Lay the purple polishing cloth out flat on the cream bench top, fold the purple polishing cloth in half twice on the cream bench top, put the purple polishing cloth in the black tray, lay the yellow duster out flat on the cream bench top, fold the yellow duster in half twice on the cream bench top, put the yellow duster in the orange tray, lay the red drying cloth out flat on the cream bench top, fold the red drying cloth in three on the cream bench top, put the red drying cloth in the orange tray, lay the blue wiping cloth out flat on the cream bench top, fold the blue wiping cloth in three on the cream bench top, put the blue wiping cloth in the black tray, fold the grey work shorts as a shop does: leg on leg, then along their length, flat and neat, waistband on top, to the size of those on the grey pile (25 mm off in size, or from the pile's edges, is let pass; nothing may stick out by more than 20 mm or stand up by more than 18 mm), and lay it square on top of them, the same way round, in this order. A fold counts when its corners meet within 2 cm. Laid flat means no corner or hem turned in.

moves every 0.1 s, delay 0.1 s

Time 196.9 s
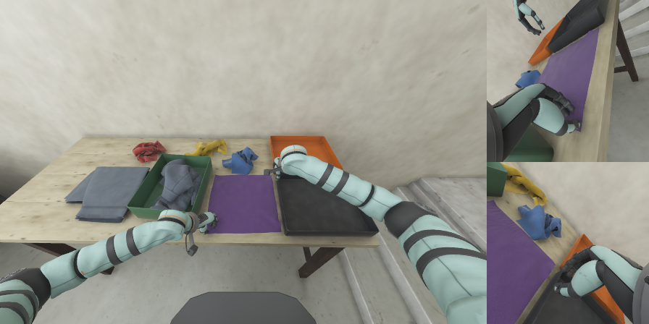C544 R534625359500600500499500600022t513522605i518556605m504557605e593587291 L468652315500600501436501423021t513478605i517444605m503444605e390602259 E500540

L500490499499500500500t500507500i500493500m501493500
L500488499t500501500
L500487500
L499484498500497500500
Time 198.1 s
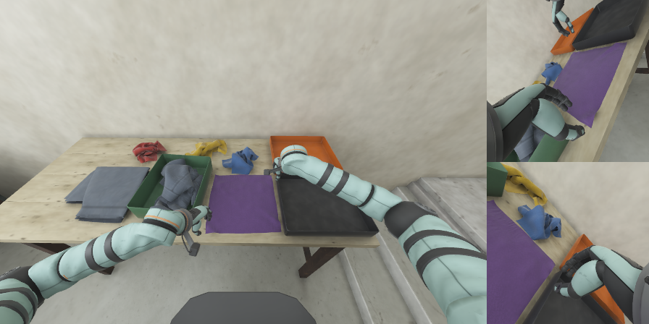C544 R534625359500600500499500600022t513522605i518556605m504557605e593587291 L467629308500600500463500407040t513487604i517435605m504434605e389601260 E500540

hold
hold
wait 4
L499501499
hold
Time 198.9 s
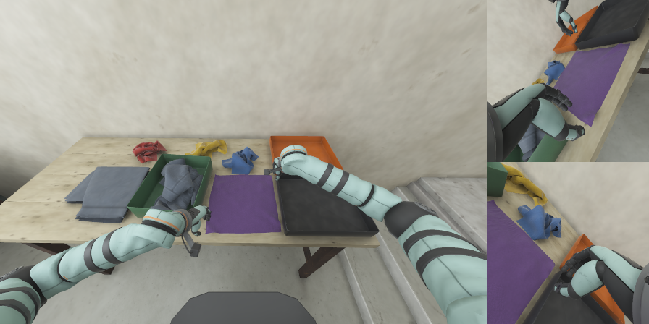C544 R534625359500600500499500600022t513522605i518556605m504557605e593587291 L467628307500600500466500406040t513487604i517435605m504434605e390601261 E500540

L500501499
hold
R500501497t500497500i500504500m500503500 L501501499500499500500t500498500i500502500m500503500
R500503490500499500500t500494500i500507500m500506500 L501502499500498500500t500493499i500504499m500502499
R500505481500498500500m500506500e509501493 L501503500500498500500t500498500i500502500m500502500
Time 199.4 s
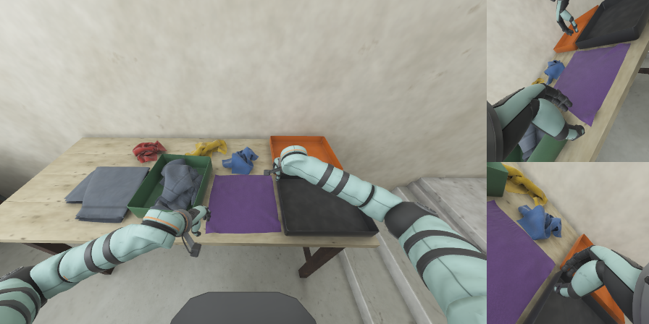C544 R534625358500600500499500600026t513520605i518558605m504558605e594587290 L467628307500600500467500406037t513486604i517436605m504436605e390601260 E500540

R499507471500498500500 L501505501500497500500t500492499i500505500m500502500
R499508464500497500500 L501506501500496500500t499502500i500499500m499500500
R498509461500497500500 L501506501500495500500
R498508461500497500500 L501505502501495501500
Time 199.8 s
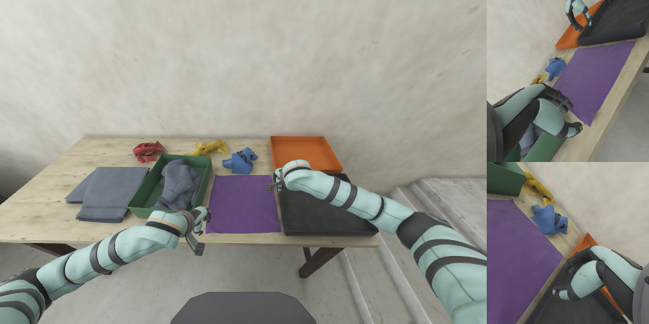C544 R533629345500600500495500600035t513516605i518563605m504563605e599589285 L467630308500600500472500404031t513482604i517438605m503437605e392603260 E500540

R498508461499497500500 L501505502501495501500
R498509462499497500500 L501507502500496500500
R498512466 L501510502500496500500
R499516472499498500500e507507487 L501514501500496500500
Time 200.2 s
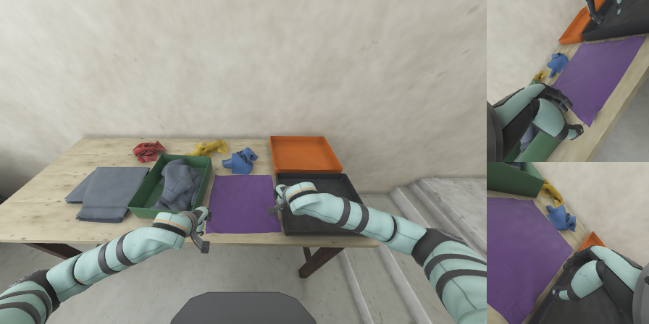C544 R532632329500600500491500600035t513516605i518563605m504563605e603594278 L468633309499600500479500402035t512484604i517437605m503436605e394606260 E500540

R500519477499497500500 L501518502500497500500
R500521481500497500500 L501521503500497500500
R500523482500498500500 L501522503500497500500
R501523483500498500500 L501521503501497500500
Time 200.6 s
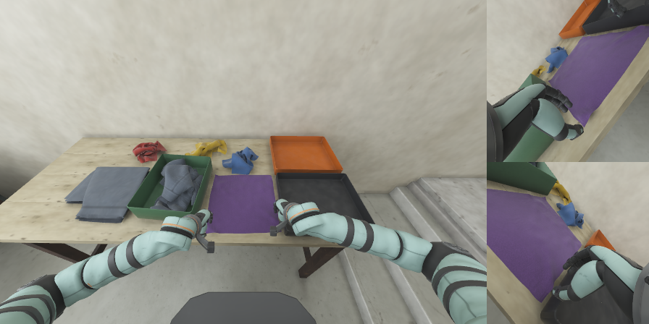C544 R532640319500600500487500599035t513516605i518563605m504563605e606597272 L468640311499600499484499401035t512484604i517437605m503436605e396608258 E500540

R500518486 L500517502501498500500
R499513490500499500500 L500513501500498500500
R499508495 L500508500500499500500
hold
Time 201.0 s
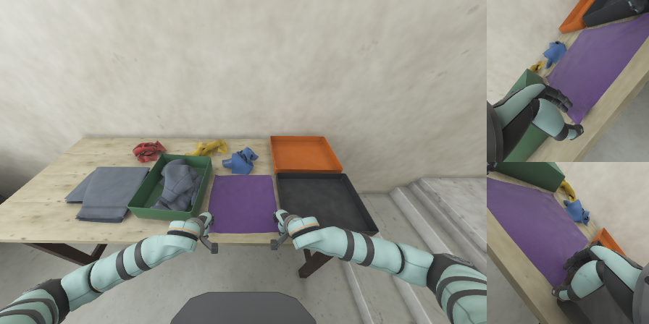C544 R532646314500600500485500599035t513516605i518563605m504563605e607600267 L468646312499600500487500401035t512484604i517437605m503436605e398610256 E500540

hold
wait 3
R500503500
hold
R500502499
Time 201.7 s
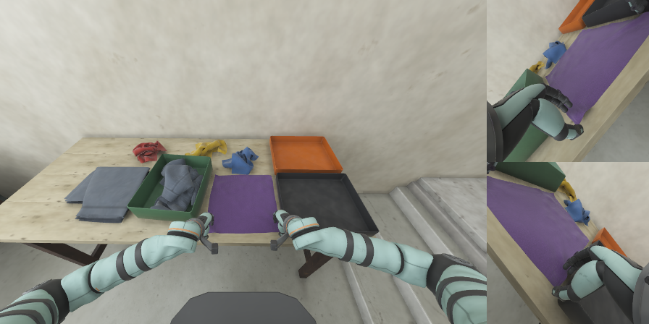C544 R532647314500600500485500599035t513516605i518563605m504563605e607601267 L468646312499600500487500401035t512484604i517437605m503436605e398610256 E500540

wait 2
R500507499 L501507500
R500512499 L501513500
R500514499 L500515500500500499500e498498500
R500513498500500499500 L499513500
